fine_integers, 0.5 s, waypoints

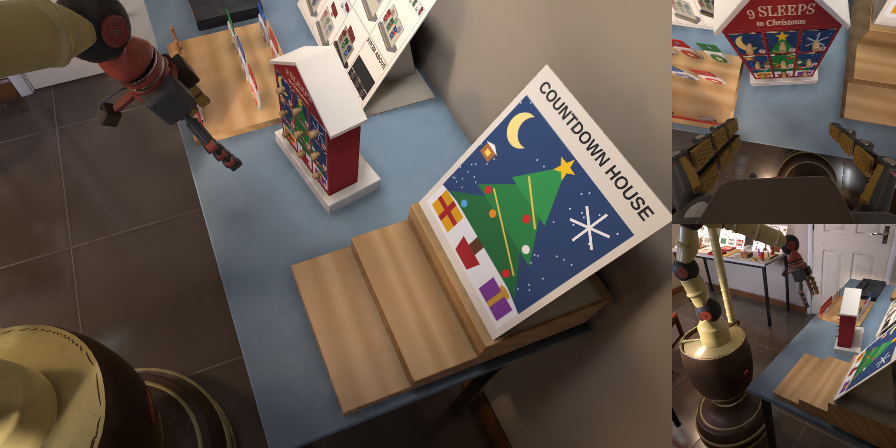R 485 262 990, 36 7 -93, 20 -98 0, 132. Base. Camera 474 -325 1639, 18 48 -86, 94 -35 0
48479,26231,99011,-30346,-3003,-5812,13199,0,0,0

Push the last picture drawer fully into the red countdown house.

done
